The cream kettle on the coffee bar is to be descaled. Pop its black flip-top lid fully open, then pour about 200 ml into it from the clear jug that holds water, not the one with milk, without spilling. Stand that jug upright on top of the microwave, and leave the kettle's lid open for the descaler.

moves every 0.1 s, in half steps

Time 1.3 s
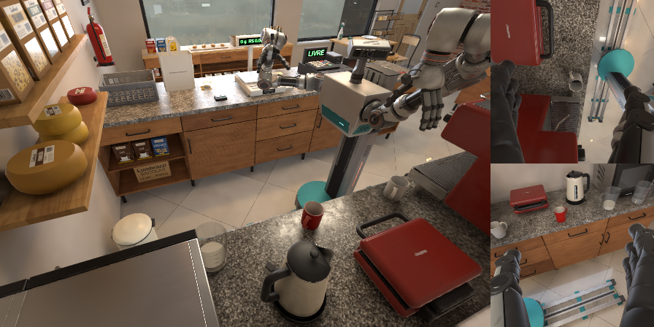C538 R533586556507542409400498492126t500425645i523574647m500574647r477574647e532636652 L623578418500600500466500594126t500576645i523426647m500426647r477426647e684560458

hold
R500496500 L500496500
R500486500e500486500 L500486500e500486500
R500472500e500470500 L500472500e501470498
R500458500e500460500 L500458500e500460500
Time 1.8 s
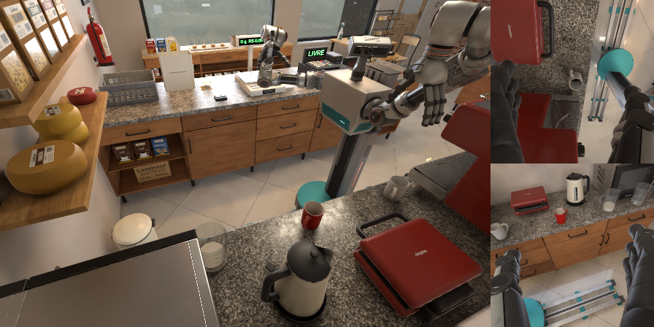C538 R532581556507542409400498492126t500425645i523574647m500574647r477574647e532633652 L623573418500600500466500594126t500576645i523426647m500426647r477426647e684557458

R502450501e500452497 L502450501e493456503
R500452500e500452497 L500452500e493458503
R499458502e500458500 L500458500e497460500
R500462500e500462500 L500462500e500460500
R500462500e500462500 L500462500e500462500
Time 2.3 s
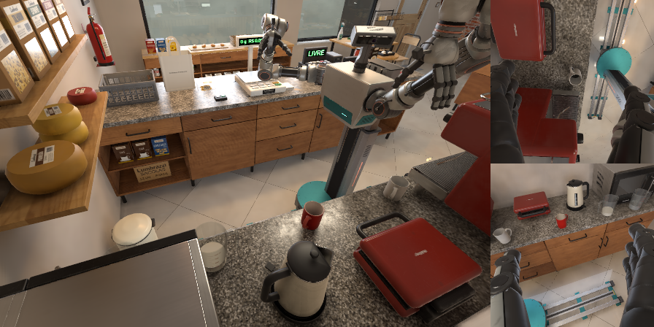C538 R533569556507542409400498492126t500425645i523574647m500574647r477574647e532620652 L623561418500600500465500594126t500576645i523426647m500426647r477426647e683545459

R500464500e500464500 L500464500e501464498
R500464500e500464500 L500464500e501462498
R500462500e500462500 L500462500e503460500
R500460500e500460500 L500460500e500458500
R500462500e500462503 L500462500e501460498
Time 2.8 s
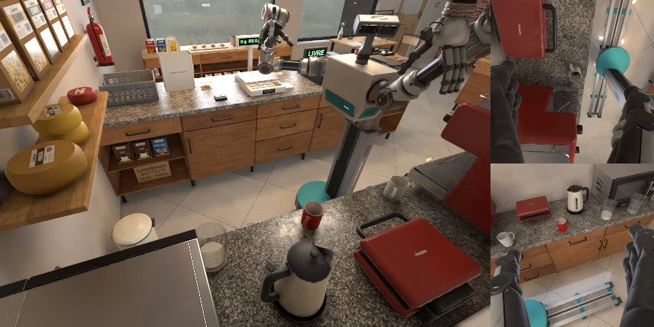C538 R533558556507542409400498492126t500425645i523574647m500574647r477574647e532610652 L623550418500600500465500594126t500576645i523426647m500426647r477426647e683534459

R500470500e502468504 L500470500e507462497
R500484500e500482503 L500484500e507476497
hold
hold
hold
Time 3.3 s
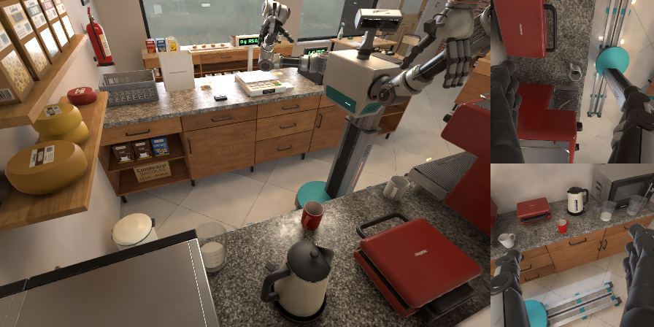C538 R533555556506542409400498492126t500425645i523574647m500574647r477574647e532605652 L623547418500600500466500594126t500576645i523426647m500426647r477426647e684529458

hold
hold
B502500501
B506500503
B513500505
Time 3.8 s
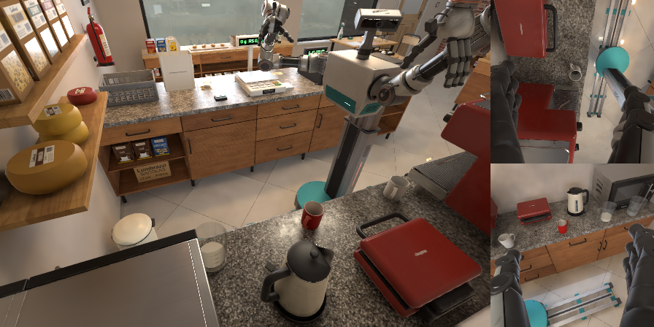C538 R532555555507541409400497491126t500425645i523574647m500574647r477574647e530605651 L623547418500600500465500594126t500576645i523426647m500426647r477426647e684529458

B521500508
B528500511
B535500513
B541500516
B546499518
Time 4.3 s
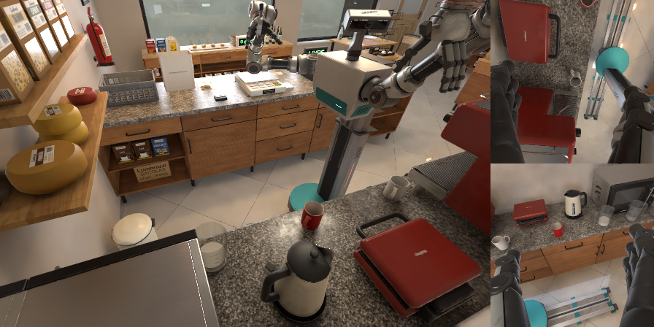C538 R515555541512542410401497486126t500425645i523574647m500574647r477574647e512605639 L614547409500600500460500592126t500576645i523426647m500426647r477426647e674529453

B551497520
B556497522
B560497524
B563494525
B566492526
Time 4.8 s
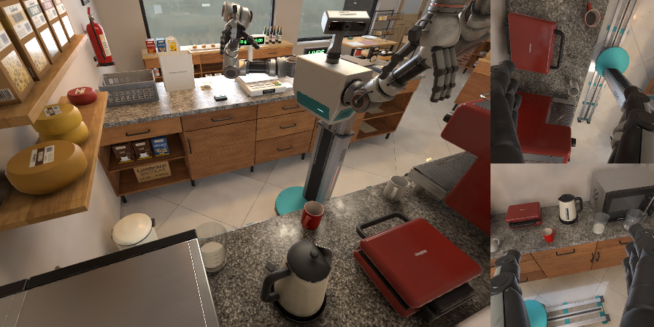C538 R488555518520542411403498477126t500425645i523574647m500574647r477574647e477605616 L598547395500600500452500588126t500576645i523426647m500426647r477426647e654529445

B568492527
B568490527
B568488527
B568487527
B567486527
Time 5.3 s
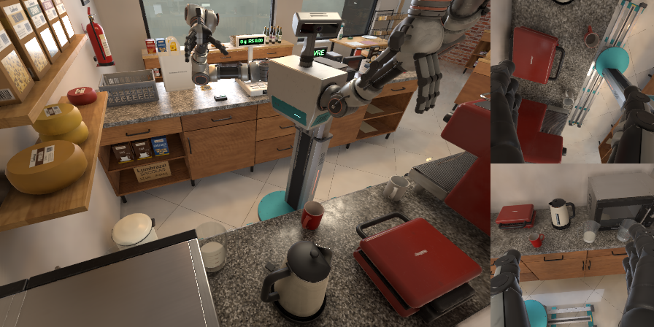C538 R457555491529542414406498467126t500425645i523574647m500574647r477574647e436605587 L579547381500600500443500582126t500576645i523426647m500426647r477426647e630529436

B565485526
B562484525
B558483523
B553483522
B549485521
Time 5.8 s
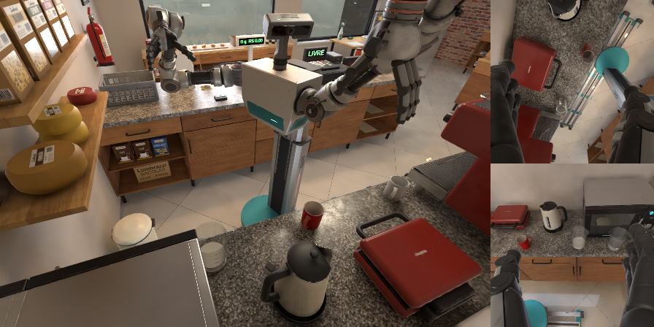C538 R430555468537542417409498458126t500425645i523574647m500574647r477574647e400605561 L562547370500600500436500577126t500576645i523426647m500426647r477426647e608529429

B544486519
B538486516
B532487513
B527490511
B521492509
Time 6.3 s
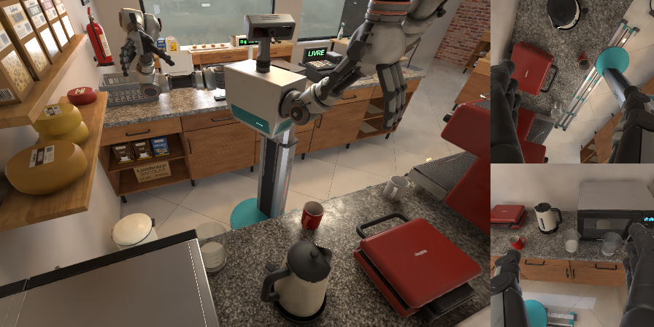C538 R415555455542542419412498453126t500425645i523574647m500574647r477574647e379605544 L553547364500600500432500573126t500576645i523426647m500426647r477426647e594529425

B513494506
B507497503
hold
hold
hold
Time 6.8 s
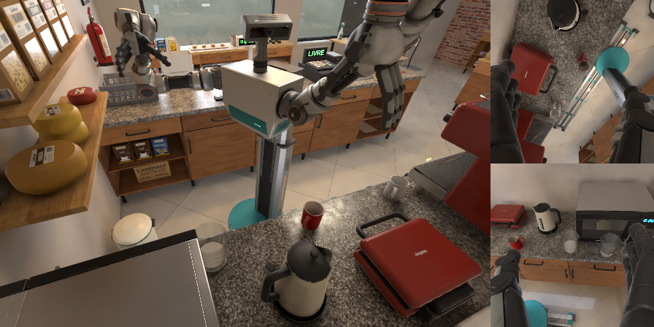C538 R414555453542542419412498453126t500425645i523574647m500574647r477574647e375605541 L552547363500600500431500572126t500576645i523426647m500426647r477426647e592529424

hold
hold
hold
Li500495498r500495498
Li500487494r500487494
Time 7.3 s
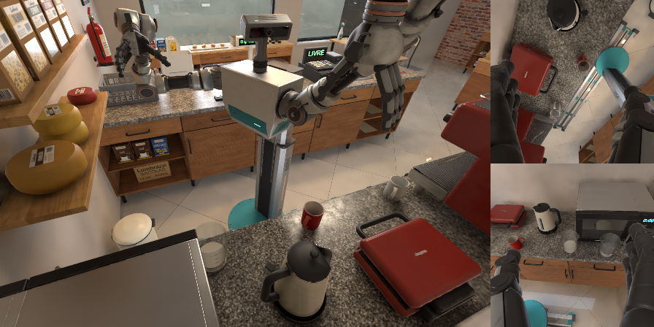C538 R414555453542542419412498453126t500425645i523574647m500574647r477574647e375605541 L552547363500600500431500572126t500576645i523424646m500426647r477424646e592529424

Li500477487r500477487
hold
Li500484489r500484489
Li500491493r500491493
hold
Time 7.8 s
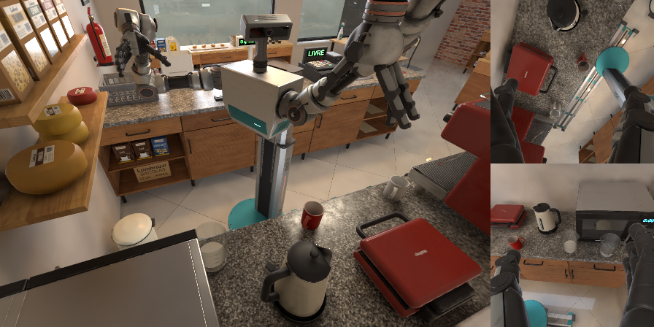C538 R414555453542542419412498453126t500425645i523574647m500574647r477574647e375605541 L552547363500600500431500572126t500576645i523399631m500426647r477399631e592529424

hold
L500502497494502501500t500497500m500503500
L500506493489502502500t500492500m500509500
L504510488483504503500t500488500m500512500
L504514483477506505500t500489500m500511500
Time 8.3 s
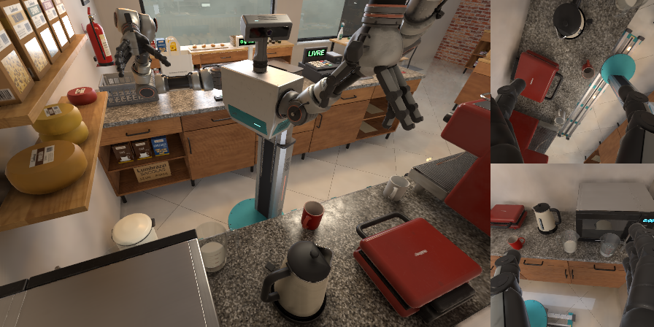C538 R414555453542542419412498453126t500425645i523574647m500574647r477574647e375605541 L552549361498599490433506574112t500566645i523398629m500437647r477398629e595530426

L505522476467508506500t500491500m500511500
L506528470460510508500t500493500m500511500
L509532467454510509500t500494500m500511500
L508534464449512510500t500494499m500511499
L508538461448514512500t500493499m500511500
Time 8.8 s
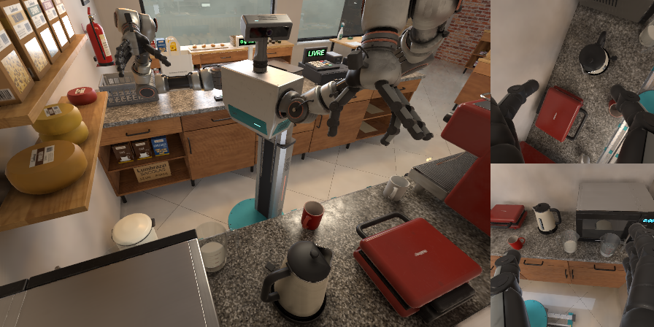C538 R414555453542542419412498453126t500425645i523574647m500574647r477574647e375605541 L554557351488586451439533572086t500556645i523398629m500453646r477398629e613540431

L506540460448514515500t500492499m500512500
L506542460448514515500t500492499m500512500
L506546460448516515500t500491500m500511500e573606505
L506550460448516517500t500491500m500505500e565610509
L505552462450516519500t500491500m500504500e554604517
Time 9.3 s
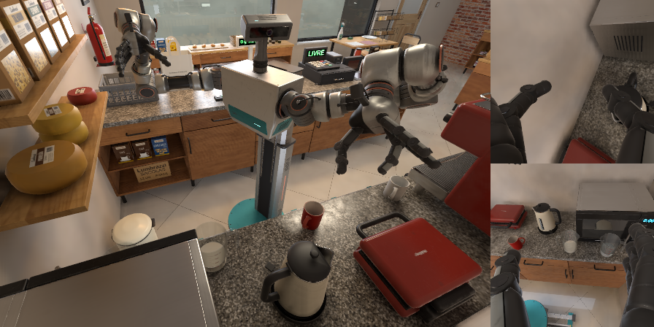C538 R414555453542542419412498453126t500425645i523574647m500574647r477574647e375605541 L555569339468549419442557558061t500545645i523398629m500467647r477398629e634567433

L502556462452516520500t500491500e544592524
L502564462453516521500t500489500e535574530
L503574465458516524500t500497500m500506499e526564526
L505584472466514527500t500491499i500502502m500517496r500502502e518574513
L503590482476510530500t500497500i500500499m500500501r500500499e515600503
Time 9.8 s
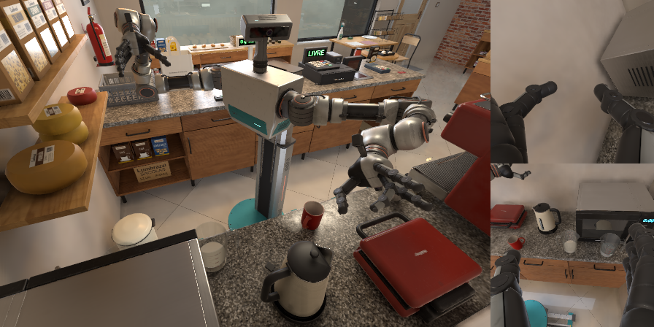C538 R414555453542542419412498453126t500425645i523574647m500574647r477574647e375605541 L555588330449506414435562543040t500535645i523398630m500477645r477398630e642589439

L496592492488506531500t500494500i500501500m500502500r500501500
L492590504501500530500t500499501i500498498m500491502r500498498
L488586516514494529500t500499500
L485576528526488526500i500496496r500496496
L484566540538482522500i500496496m500498500r500496496
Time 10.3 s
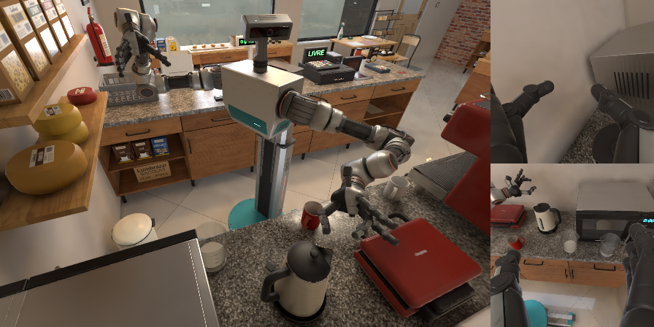C538 R414555453542542419412498453126t500425645i523574647m500574647r477574647e375605541 L552611334454500411418537543045t500532645i523400632m500469647r477400632e642622440

L486556544544478517500
L488546545547476514500
L486536547547474509500
L486530544549474507500
L487526540545474505500
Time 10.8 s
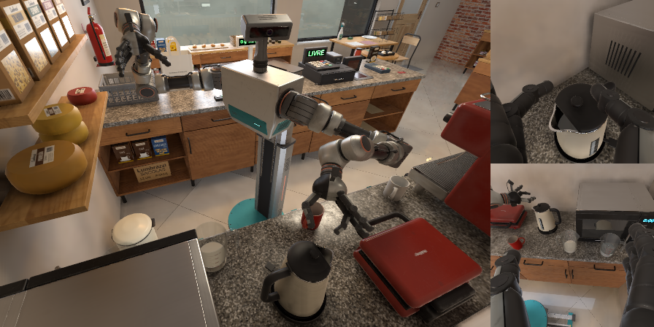C538 R414555453542542419412498453126t500425645i523574647m500574647r477574647e375605541 L549623346473535410406509532045t500532645i523400632m500469647r477400632e638626434

L489522536540476502500
L491516530533480502500
L493514524529484501500
L496510517520490499500
L496506509513494499500
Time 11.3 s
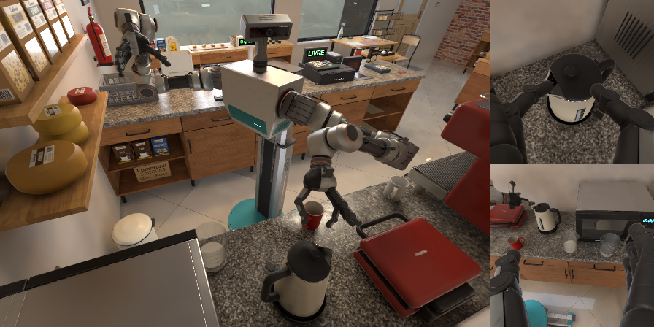C538 R414555453542542419412498453126t500425645i523574647m500574647r477574647e375605541 L547627354485557419402500518045t500532645i523400632m500469647r477400632e633618421

L498502506507496500500
L499500502
hold
hold
L499506492
L497516483
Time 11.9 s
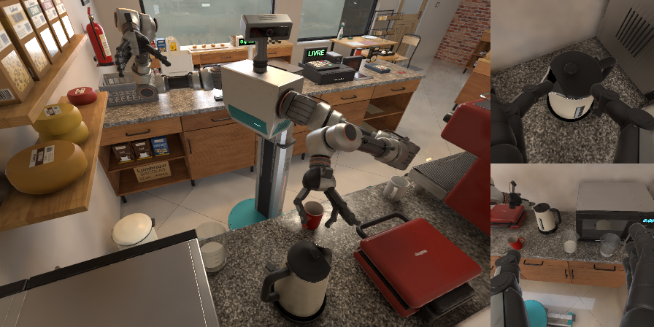C538 R414555453542542419412498453126t500425645i523574647m500574647r477574647e375605541 L547628353486558420401500517045t500532645i523400632m500469647r477400632e633617419

L497528473
L495538462
L494542457501500498500
L493540458e495496487
L494534464
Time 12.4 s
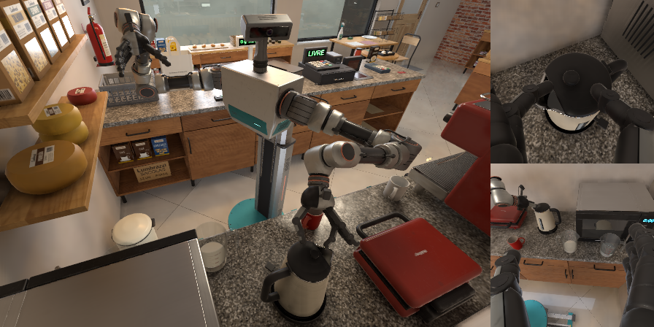C538 R414555453542542419412498453126t500425645i523574647m500574647r477574647e375605541 L545638343487559420401501517045t500532645i523400632m500469647r477400632e631615417

L495526472
L497518483
L500510490
L499504494
hold
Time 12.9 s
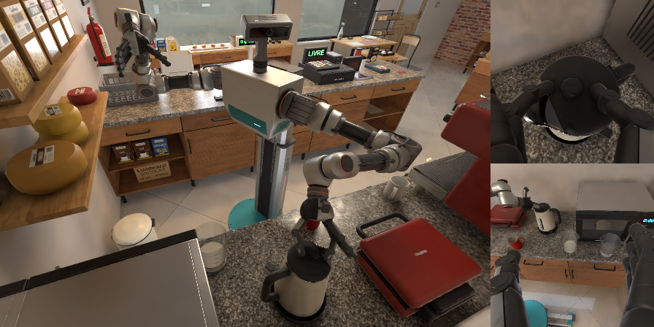C538 R414555453542542419412498453126t500425645i523574647m500574647r477574647e375605541 L545642338487559420401501517045t500532645i523400632m500469647r477400632e630614415

hold
Lt500498500i500497497m500503500r500497498
Lt500495500m500505500
Lm500505500
Lt500495500i500497497m500505500
Lt500495500m500505500
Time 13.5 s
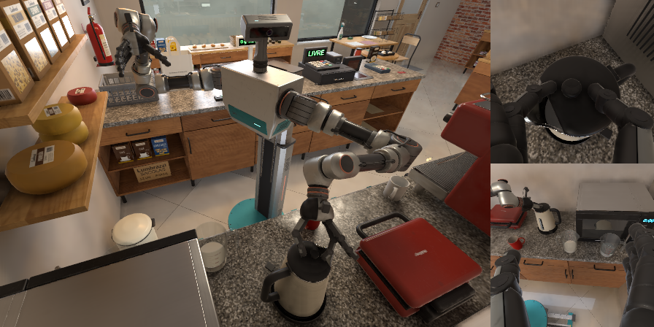C538 R414555453542542419412498453126t500425645i523574647m500574647r477574647e375605541 L545642338487559420401501517036t500528645i523401632m500474647r477398629e630614415

Lt500495500m500505500
Lt500495500m500505500
Lt500495500m500505500
Lt500495500m500505500
Lt500495500m500505500
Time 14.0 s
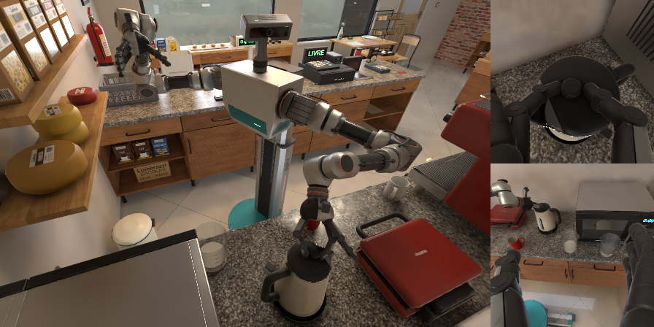C538 R414555453542542419412498453126t500425645i523574647m500574647r477574647e375605541 L545642338487559420401500517024t500522645i523401632m500481647r477398629e630614415

L500502500t500495500m500501500
Lt500495500
Lt500495500m500500499
L498498499503500495500t500494500
L496492499505500489500
L491484496507502480500t500497498i500497497m500506498
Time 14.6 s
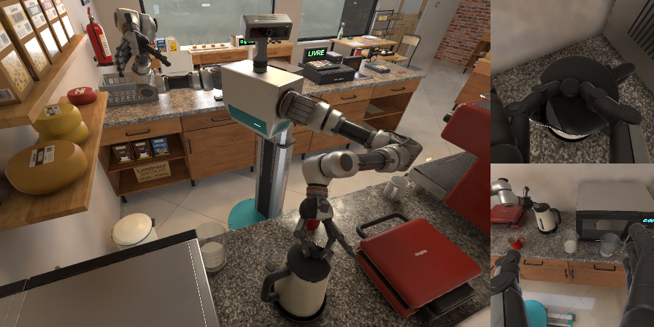C538 R414555453542542419412498453126t500425645i523574647m500574647r477574647e375605541 L544642339489561422402504517020t500517646i523401632m500479647r477398629e629613413

L489476495508500471500t500493497i500499499m500515495r500504504
L485472494510500468500t500489495i500502502m500522492r500506505
L480472493513500465500t500487494i500505504r500506505
L477474494511500464500t500489495i500506504m500516494r500506505
L476476493511500464500t500490496i500506504m500513495r500506505
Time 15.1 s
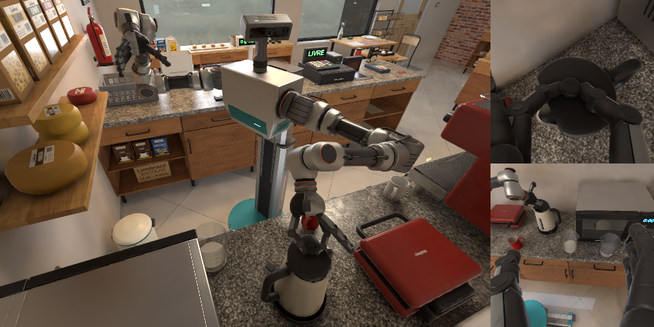C538 R414555453542542419412498453126t500425645i523574647m500574647r477574647e375605541 L540635337508569428407531520014t500516644i523406637m500484646r477403634e616602399

L476478493513500465500t500492497i500506504m500511496r500507505
L473480493513500465500t500491497i500507504m500513496r500506504
L471482492511500464500t500490496i500507504m500515494
L470486491511500464500t500488495m500517493r500504503e425456464
L470488491511500466500t500487495i500505503r500505503
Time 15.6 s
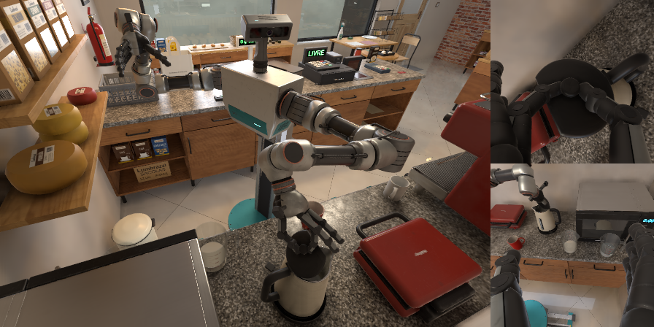C538 R414555453542542419412498453126t500425645i523574647m500574647r477574647e375605541 L534630335532570437423558525014t500516644i523416642m500484646r477411640e597590387

L468490490511500466500i500504502m500518493r500504502
L467494491511500466500r500500499
L467496491511500466500r500501500e418466481
L467500491511500466500i500502501r500504502e419462487
L469502492509500470500i500502501r500506503e423464492
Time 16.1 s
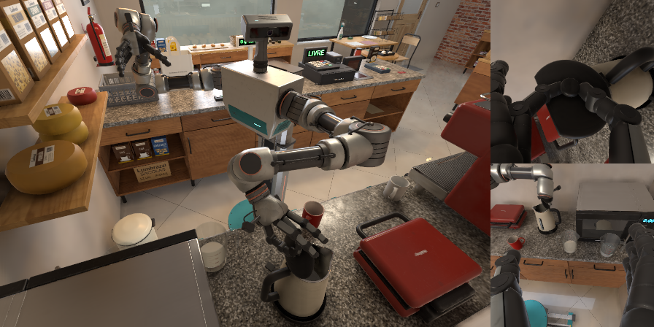C538 R414555453542542419412498453126t500425645i523574647m500574647r477574647e375605541 L526629332555563444446577533014t500516645i523420644m500484646r477416642e575581381

L476502495508500479500e439474496
L485500497505500486500e461484499
L494500498502500494500r500503501e480490501
Le494494501
hold
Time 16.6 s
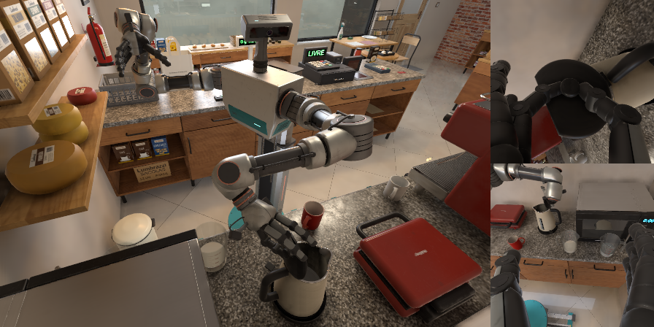C538 R414555453542542419412498453126t500425645i523574647m500574647r477574647e375605541 L523629331562557447456582537014t500516645i523421645m500484646r477422645e565577380

hold
Lt500490496m500513495
Lt500497499m500505499
Lt500501500m500499500
Lt500501500m500499500
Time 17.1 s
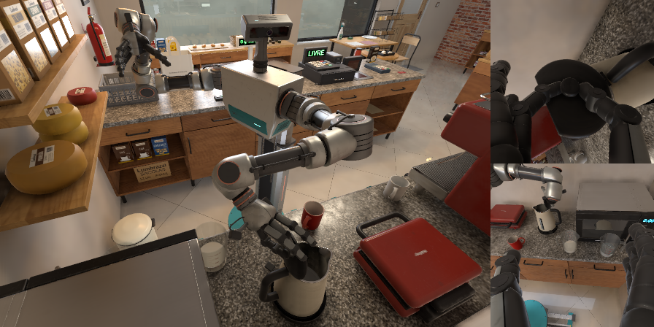C538 R414555453542542419412498453126t500425645i523574647m500574647r477574647e375605541 L522629331562558447456582537016t500517645i523421645m500483647r477423645e565576380

Lt500502500m500499500
Lt500502500m500499500
Lt500507499i500496498m500496499r500495498
Lt500512500i500487492m500489499r500485492
Lt500511500i500486492m500488499r500483491
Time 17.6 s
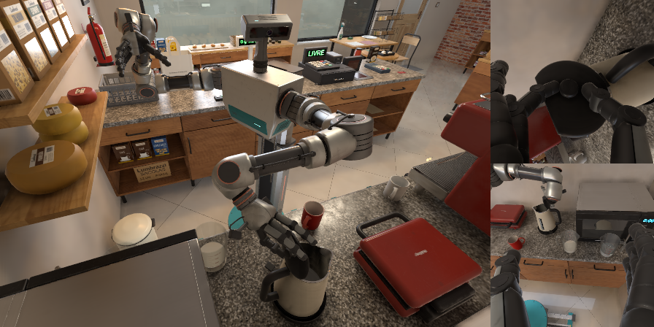C538 R414555453542542419412498453126t500425645i523574647m500574647r477574647e375605541 L522629331562558447456582537029t500523645i523417643m500476647r477417643e565576380

Li500487491r500485490
Li500488491m500498500r500489492
Lt500502500i500490492m500502500r500492493
Li500493495
Li500496497r500498498
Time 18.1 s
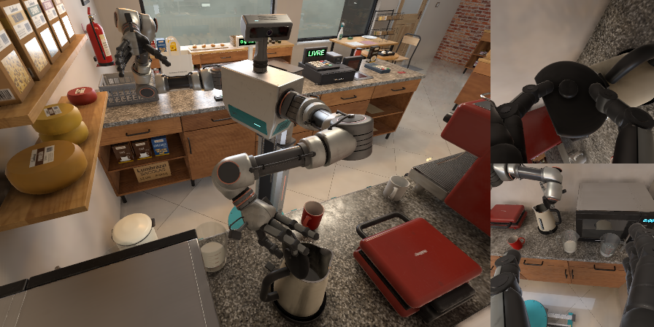C538 R414555453542542419412498453126t500425645i523574647m500574647r477574647e375605541 L522629331562558447455582537043t500530645i523399630m500470646r477400632e565576380

Lr500496496
Lr500496496
Li500499499
hold
L494496501
L490492503
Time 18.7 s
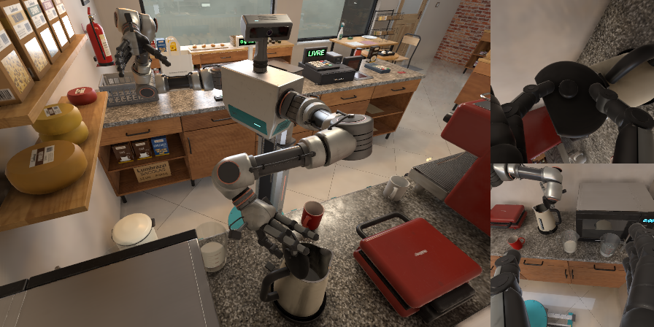C538 R414555453542542419412498453126t500425645i523574647m500574647r477574647e375605541 L522628331562558447455582537042t500530645i523399631m500470646r477402633e565576380

L484488506r500496496
L474484509
L464476513e462476505
L455470519e454466509
L443466528499502502500r500496496
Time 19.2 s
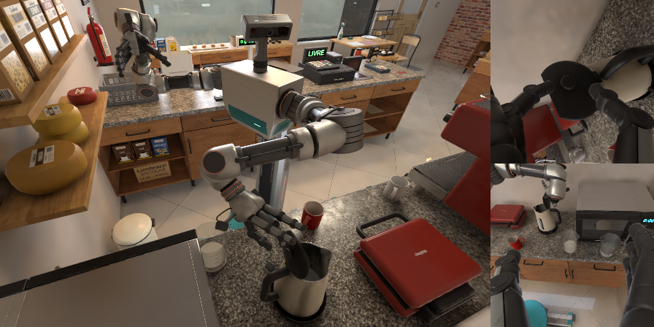C538 R414555453542542419412498453126t500425645i523574647m500574647r477574647e375605541 L514623334562558447455582537042t500530645i523399631m500470646r477402633e557571381

L437468537497508505500e457470512
L433478543495514511500e467464516
L430488551493520517500e476472513
L427500558494526523500r500494494
L423512561492530529500
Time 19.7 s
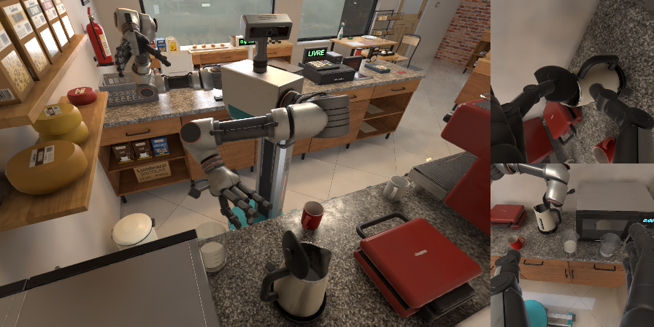C538 R414555453542542419412498453126t500425645i523574647m500574647r477574647e375605541 L494618347545561435451578540042t500530645i523399631m500470646r477402633e549564384

L419526563490534535500
L415536565492536539500r500496496
L410542564493532541500
L406548561493528544500
L402554555495522545500
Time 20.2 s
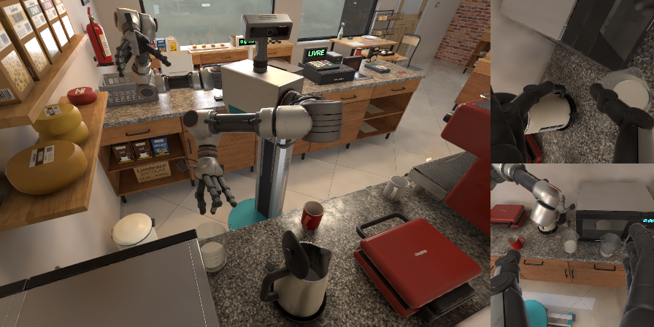C538 R414555453542542419412498453126t500425645i523574647m500574647r477574647e375605541 L468628364500563422439562550042t500530645i523399631m500470646r477401633e543568383

L401556550498516545500
L398560543498508545500r500496496e432536503
L395564538498500545500
L392568531496490544500
L393570522494482543500r500496496
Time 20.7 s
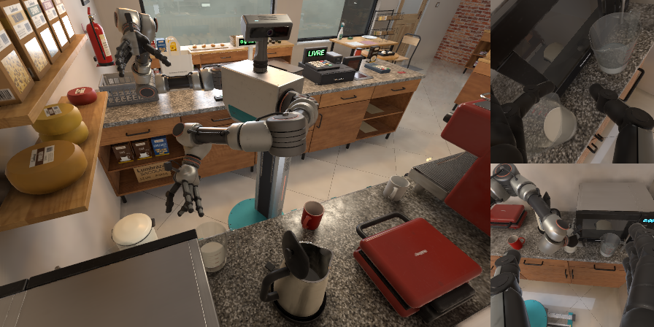C538 R414555453542542419412498453126t500425645i523574647m500574647r477574647e375605541 L439645376474554420420534549042t500530645i523399631m500470646r477402633e521580385

L396570515491474540500
L403570509491468537500
L412566504490466532500r500496496e386566574
L422558499490466527500e395548585
L438544498492470521500e413542581
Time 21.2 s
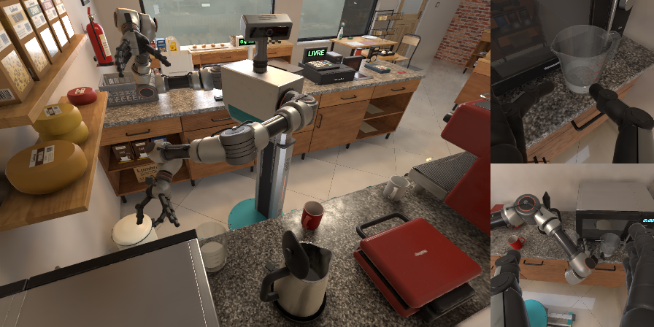C538 R414555453542542419412498453126t500425645i523574647m500574647r477574647e375605541 L413662377485539409402508520042t500530645i523399631m500470646r477402633e490599403

L453534496491476516500
L469524495493484510500r500496496
L483514496497490505500
L493508495498494503500
hold
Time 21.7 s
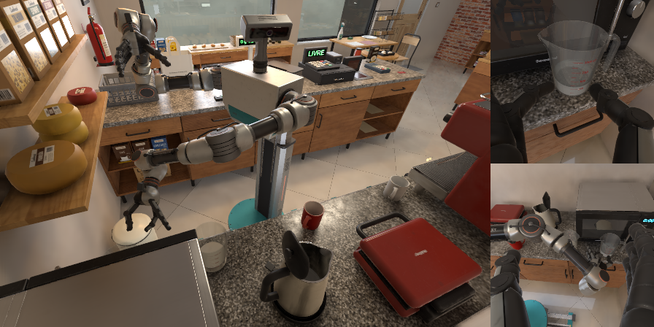C538 R414555453542542419412498453126t500425645i523574647m500574647r477574647e375605541 L406668377496534406400500505042t500530645i523399631m500470646r477403634e479608415

Lr500496496
L500500500
Lr500495496
Lt500507502i500502501m500494502r500498498
Lt500521504i500511508m500480504r500504503
Lt500536503i500520513m500470503r500514510
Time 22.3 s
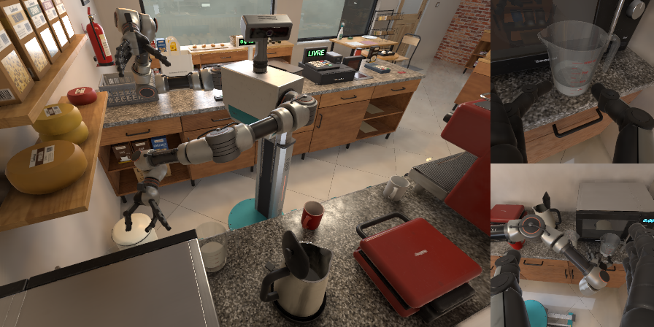C538 R414555453542542419412498453126t500425645i523574647m500574647r477574647e375605541 L405668377496534406400500505055t500536647i523404635m500464649r477404635e479608415

Lt500539498i500517510m500463498r500520511
Lt500528496i500510505r500514507
Li500502500m500484497r500507503
Lt500508497i500498498r500500499
Li500497497
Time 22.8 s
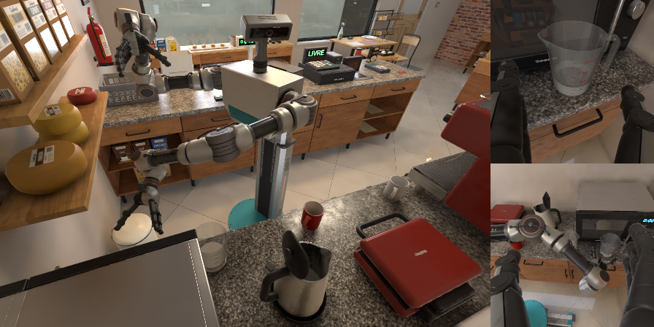C538 R414555453542542419412498453126t500425645i523574647m500574647r477574647e375605541 L406668377496534406400500505126t500573646i523427649m500426647r477427649e479608415

L501500498t500502499i500497498r500497498
L500504493r500497498
L498510482i500497498r500497498
L497518466i500496497r500496497
L496524453i500495497r500496497
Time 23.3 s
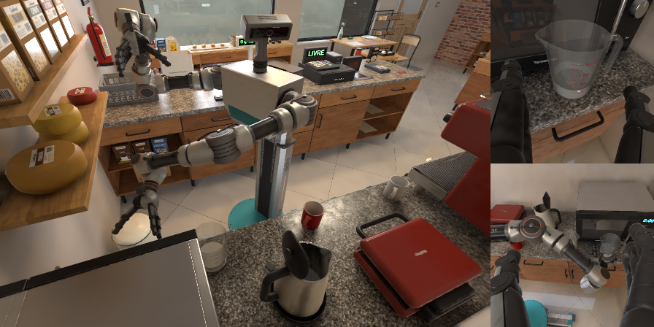C538 R414555453542542419412498453126t500425645i523574647m500574647r477574647e375605541 L405671372496534406400500505126t500575645i523429650m500426647r477430650e480610415

L494528447502500501500i500495497r500494496
L496530443i500495497r500495497e493522510
L496526443500500500500i500495497r500494496e494514515
L497522446i500495497r500495497
L497522449i500495497r500494496
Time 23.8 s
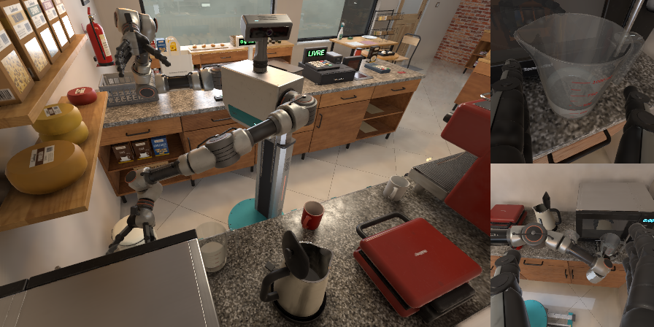C538 R414555453542542419412498453126t500425645i523574647m500574647r477574647e375605541 L404678357497534406400500504126t500575645i523430650m500426647r477430650e478616418

L497520452i500495497r500496497
L497516459i500495497r500494496
L499512467i500496496r500496497
L498508479i500498496r500494496
L499506487i500496495
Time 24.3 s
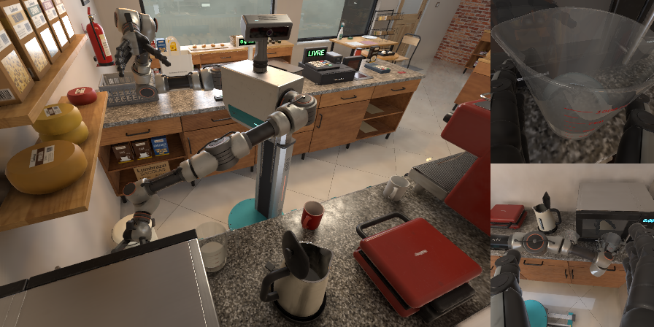C538 R414555453542542419412498453126t500425645i523574647m500574647r477574647e375605541 L404682347497534406400500504126t500575645i523429648m500426647r477428649e477623423

L499502494i500497498r500498498
hold
L500500500i500500501
hold
Lt500497500i500504501m500503500r500503500
